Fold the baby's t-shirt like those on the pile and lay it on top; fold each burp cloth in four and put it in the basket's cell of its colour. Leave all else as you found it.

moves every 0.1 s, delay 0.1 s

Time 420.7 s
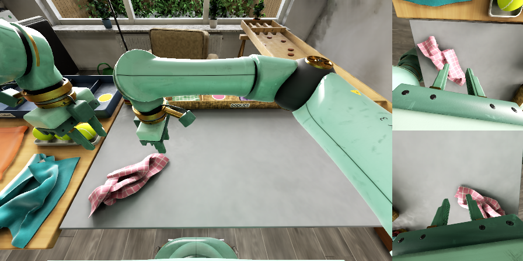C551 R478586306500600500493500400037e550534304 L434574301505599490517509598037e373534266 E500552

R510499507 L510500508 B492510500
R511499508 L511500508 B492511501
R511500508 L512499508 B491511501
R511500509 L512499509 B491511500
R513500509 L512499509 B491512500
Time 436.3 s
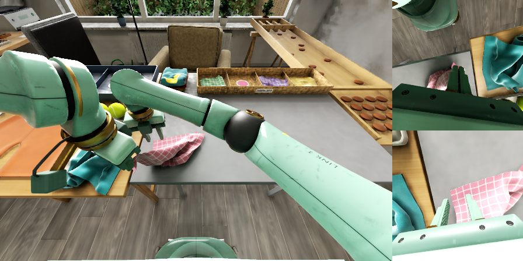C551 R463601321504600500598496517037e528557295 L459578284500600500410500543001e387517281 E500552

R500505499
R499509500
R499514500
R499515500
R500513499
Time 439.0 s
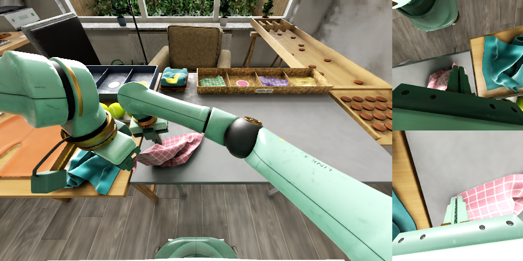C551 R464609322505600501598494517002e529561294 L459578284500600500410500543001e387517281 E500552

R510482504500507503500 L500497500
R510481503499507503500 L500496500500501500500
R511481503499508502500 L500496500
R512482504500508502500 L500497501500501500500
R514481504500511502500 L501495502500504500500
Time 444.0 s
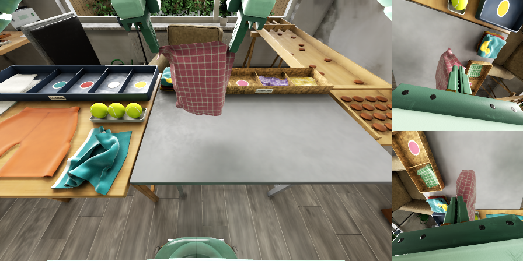C552 R527535349491595529497529404002e587512296 L474536348510595529496471596002e414514297 E500552

hold
hold
hold
hold
hold
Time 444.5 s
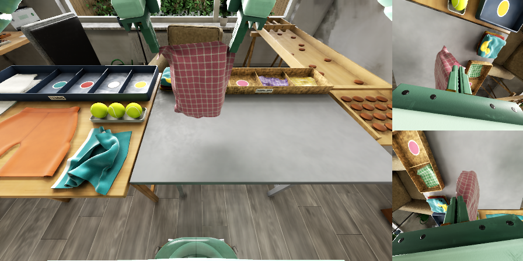C552 R527535349491595529497529404002e587512296 L474536348510595529496471596002e414514297 E500552

hold
B501499500
B502495500
B505490500
B508485500
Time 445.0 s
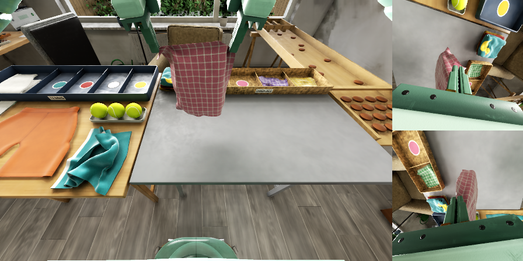C551 R527535349491595529497529404002e588512296 L474536349510595529496471596002e415514297 E500552

B510480499
B511476499
B513473500
B516469500
B517466499
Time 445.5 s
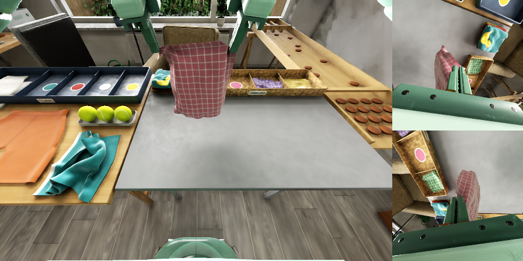C551 R527535349491595529497529404002e587512296 L474535349510595529496471596002e414514298 E500552

B518464499
B519462499
R500499499 B520460499
B520460499
B520460500
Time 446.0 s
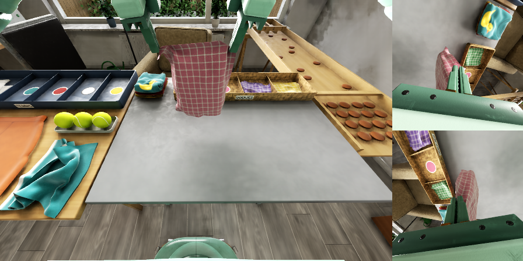C551 R527535349491595529497529404002e587512296 L474536348510595529496471596002e414514297 E500552

B519462500
B518463499
B518465499
B517467499
B515470499
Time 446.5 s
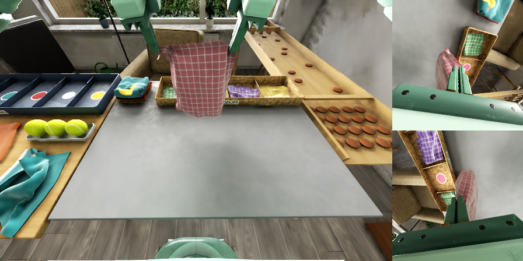C551 R527535349490595529497529404002e587512296 L474536348510595529496471596002e414514297 E500552

B512474500
B511478500
B509482500
B506487499
B504492499
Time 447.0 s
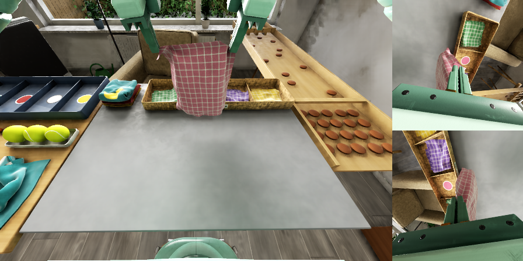C552 R527535349490595529497529404002e587512296 L474536348510595529496471596002e414514297 E500552

hold
hold
hold
hold
hold
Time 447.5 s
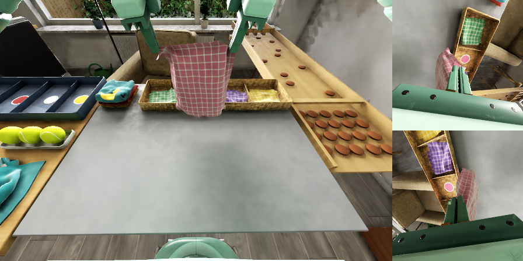C552 R527535349491595529497529404002e588512296 L474536348510595529496471596002e414514297 E500552

hold
R501500500502500500500 L498500500502500500500
R502501501504500500500 L497500500504499500500
R503502502506500500500 L497500501505499500500
R503501502506500500500 L497500501506499500500
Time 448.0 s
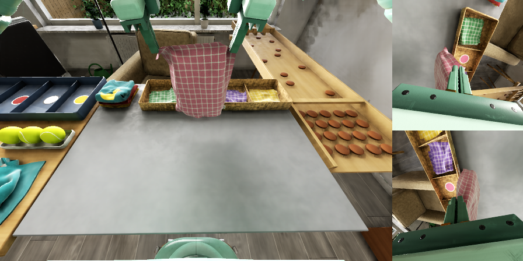C552 R527536350491594532497531405002e588513296 L473536349510594532496469595002e413515297 E500552

R504501502505501500500 L497501501506499500500
R504501502505501500500 L496501501505499500500
R504501502505500500500 L496501501505499501500
R504501502505500499500 L496500501505499501500
hold
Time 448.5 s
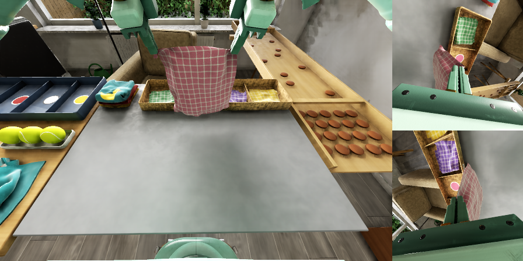C552 R529537351490591541496540409002e592515295 L472537349510591541494460591002e410517297 E500552

L497499500
R502499500501501500500 L497499500501500500500
hold
hold
R502499500500500499500
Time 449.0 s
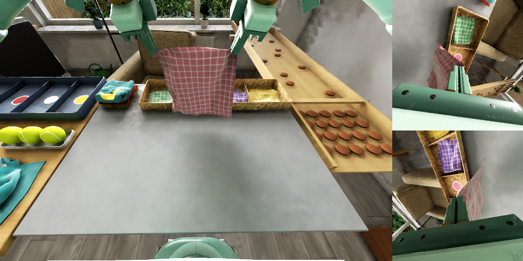C552 R529537351490590543496543410002e593516295 L472537350510590543494457590002e409518296 E500552

hold
hold
hold
hold
hold
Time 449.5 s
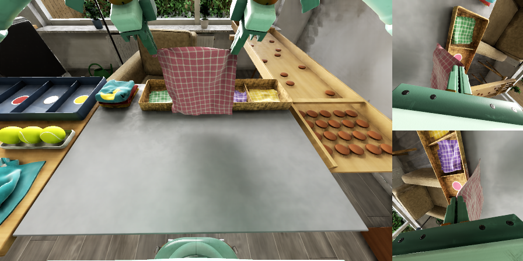C552 R529537351490590543496543410002e593516295 L472537350510589543494457590002e409518296 E500552

hold
hold
hold
hold
hold
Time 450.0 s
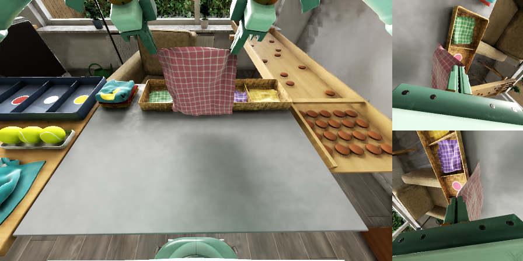C552 R529537351490590543496543410002e593516295 L472537350510589543494457590002e409518296 E500552

hold
hold
hold
hold
hold
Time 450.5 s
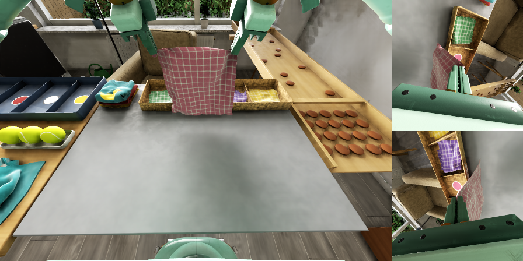C552 R529537351490590543496543410002e593516295 L472537350510589543494457590002e409518296 E500552

hold
hold
hold
R503503500501501499500 L498502500501499501500
R502506500502501499500 L498506500502499501500
R502508500502501499500 L498508500
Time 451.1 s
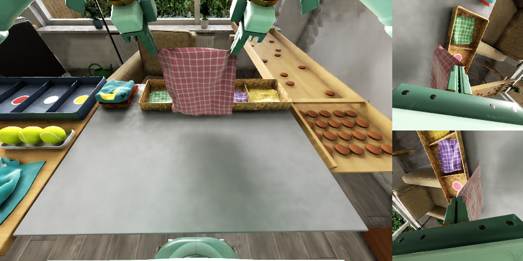C551 R529538352491589544496544410002e593516295 L472538350510589544494456590002e409519296 E500552

R502509500502500499500 L498509500502499501500
R502510499503500500500 L497509499503499501500
R502510499 L497510499
R503512496 L498512496
R503514493499501499500 L498514493499500500500
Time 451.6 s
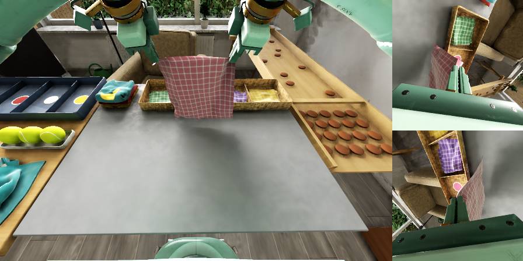C551 R529543351490587547496547412002e595520295 L472543350509588547494453588002e407522296 E500552

R503515490498501499500 L498515490498500500500
R502515486497500499500 L498515487497500501500
R502517484497500499500 L498516484497500501500
R502517483497500499500 L498516482
R502516481496500499500 L498516481496500500500
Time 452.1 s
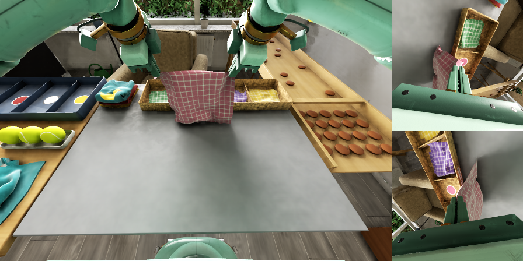C552 R529551345490589544496544410002e598523294 L472551343510589544494456590002e404526295 E500552

R502515479495500499500 L498516480495500501500
R502516477494500499500 L498516477494500501500
R502516476494500500500 L498515475494500501500
R502515474494500500500 L498515473494500500500
R503515472494500499500 L499514473494500500500
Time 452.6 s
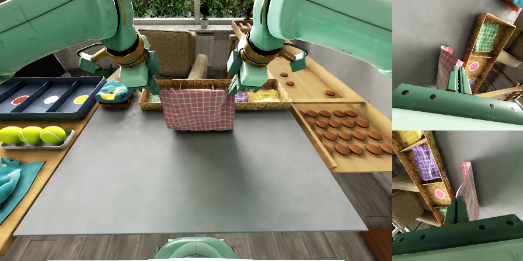C552 R529559334490593536497536407002e601525293 L472559332510593537495464593001e400527294 E500552

R503515472494500499500 L498514473494500501500
R502515472494500499500 L498514473494500501500
R502515473494500499500 L499515473494501501500e496506498
R502516474494500499500 L499515474493501501500
R502516475493499499500 L498515475493500501500
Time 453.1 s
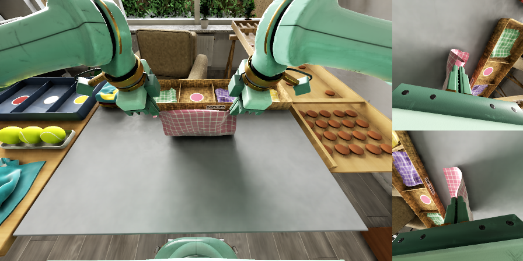C551 R529567320490596527498527404002e604526291 L472567318510596527496473596001e397529292 E500552

R502515476493499499500 L498515476493500501500
R502514476493500499500 L498515476493500500500
R502515477492500499500 L498514476492501500500
R502515477492499499500e502509500 L498515477492501501500
R502515478493499499500 L498515478493501501500
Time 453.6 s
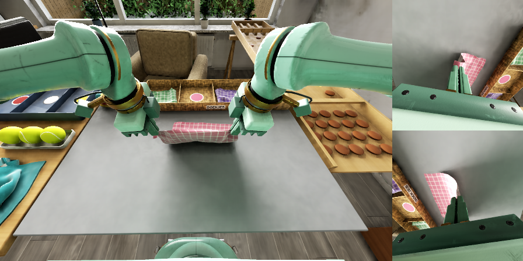C551 R529575308490598515499515401002e606528291 L472575307511598515497485599001e396532291 E500552

R502514478493499499500 L499514478493500501500
R502514478492500499500 L499513478492500500500
R502513478492500499500 L499514478492501500500
R501513478493499499500 L499513478493501500500
R501512478493499499500 L500512478493501501500
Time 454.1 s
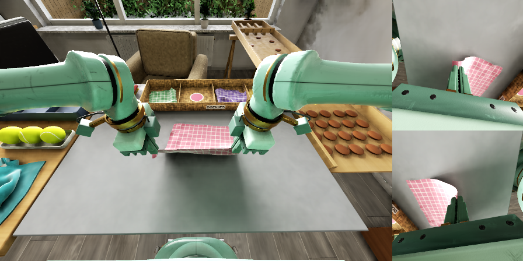C552 R529583297490599503500503400002e607533290 L472582296511599503498498600001e394535291 E500552

R501512478493499500500 L500512478493501501500
R501512479492500500500 L500512479492501501500
R501512479492500499500 L499511479492501500500
R501511479493499499500 L499510479493501500500
R501510480493499499500 L499509480493500500500
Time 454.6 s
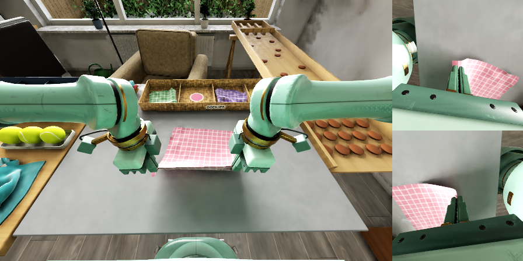C552 R529589287490599490501490400002e607537290 L472588285511599490500510600001e395539291 E500552

R502506487 L500506487
L499502494
L499500498
hold
hold
R505491508 L503490508499501501500e505497504
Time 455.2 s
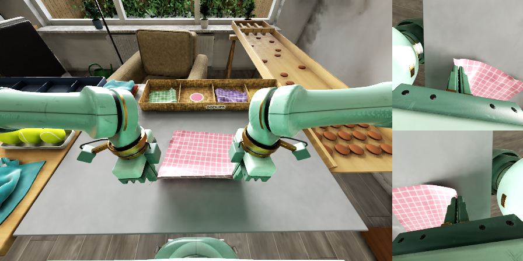C551 R529591283490598485502485401002e607539290 L472590281511598485499515599001e394541290 E500552

R509482516500501500500 L507482516
R511482521 L510481521500502500500
R510487522500501499500 L509486522500502500500
R508493523499501499500 L507492524499502500500
R507497524498501499500 L506497525498502501500
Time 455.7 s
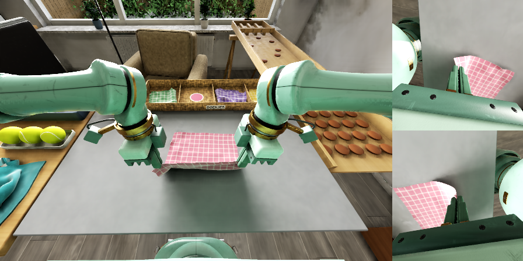C551 R533585291490598485500485401002e610535288 L475584289510598484501515599001e398538293 E500552

R508500525498501499500 L506500526498502501500
R507501525498501500500 L507501527498502500500
R506501524498502500500 L506501526498501500500
R506502523497502499500 L505502525498501500500
R505504522497501499500 L504505525497502501500
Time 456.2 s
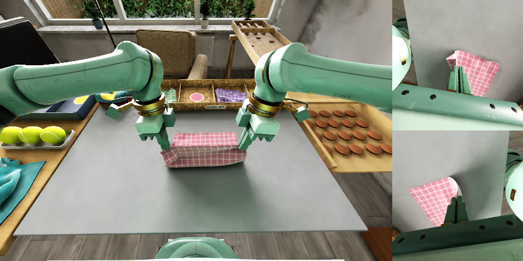C552 R536585303489598482498481402002e610535288 L479584302510598480504520598001e404538297 E500552

R505508520496500500500 L504508524496502501500
R505512519495501500500 L504512524495502500500
R504516519495501500500 L503515523495502500500
R503518518495501500500e491515506 L502517522495502500500
R502518517495501500500 L501517520495502501500
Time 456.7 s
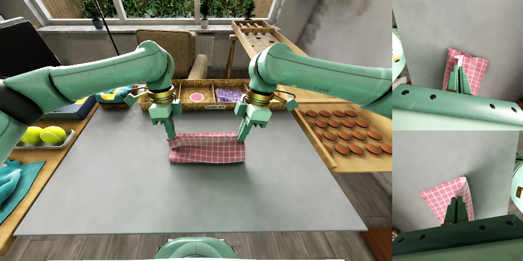C551 R539590314489596474497473404002e607539291 L481589315508596472507528596001e412542300 E500552

R502517517495500500500 L500517519496502501500
R501516516496500500500 L499516518496501500500
R500517515496499500500 L499517517496500500500
R501517515496499500500 L500517515496500501500
R501517515496500500500 L499517514496501501500
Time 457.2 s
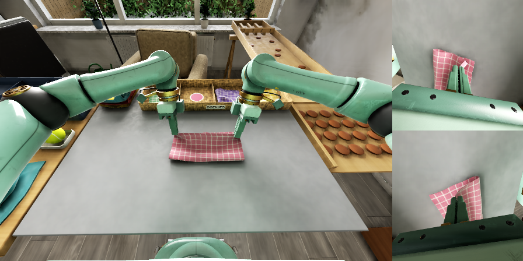C551 R539599323488593465497464407002e601545294 L482598325507593463509536593001e420547302 E500552

R501516513496500500500 L499516512496501500500
R500510508 L499510508
hold
hold
hold
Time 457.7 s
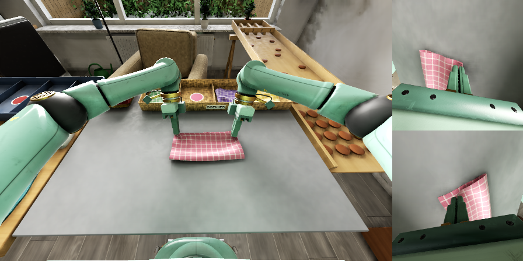C552 R539605328487591460497459409002e595549296 L482604330507591458510541591001e427551303 E500552

L499500500500500501500
R501500501500499499500
R502499504500498499500 L500499499500499500500
R502499507500497500500 L500499499500497500500
R502499508500496500500 L499500499500497500500
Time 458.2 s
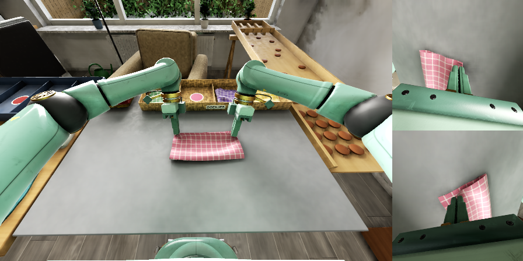C551 R539605329488591460498459409002e594549297 L482604330507591458509541591001e427551303 E500552

R502500508500496499500 L499500498500497500500
R502499508500496499500 L500499498500497500500
R502499507500496500500
L499499499500499501500
L499499499
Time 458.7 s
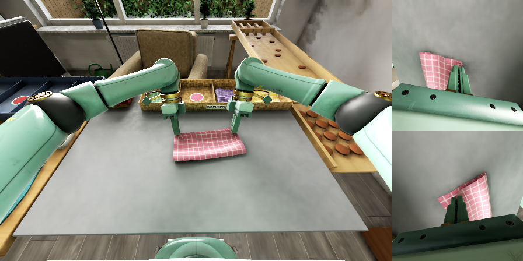C552 R540605333490591459504459409002e590548299 L482604329509591459505541591001e425551303 E500552

R501500500501500499500
hold
hold
R501499499500500499509 L499499499500500500510
R501498498 L499498498
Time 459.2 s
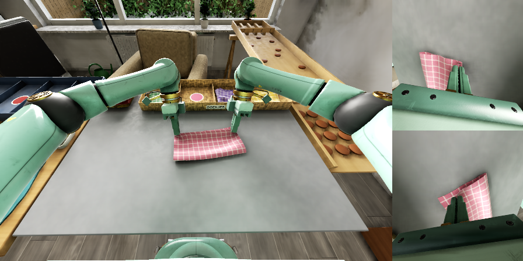C552 R540605333491591459505459409002e590549299 L482604329509591459504541591001e425551303 E500552

R500497498500500500509 L499497497500500500510
R500496498 L500496496
R500496499 L500496497
R500494506 L500494505
R499492514 L500492514
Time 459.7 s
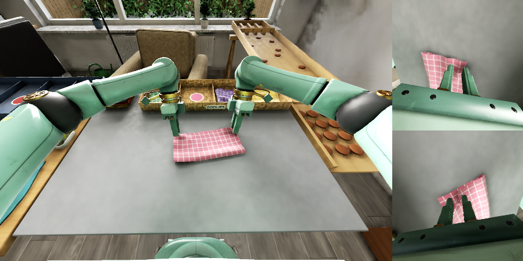C552 R540604333491591459505459409020e590548299 L482603328509591459504541591020e424550303 E500552

R499487519 L500486519
R499483518 L500482519
R500487511 L500486512
R500494504
hold
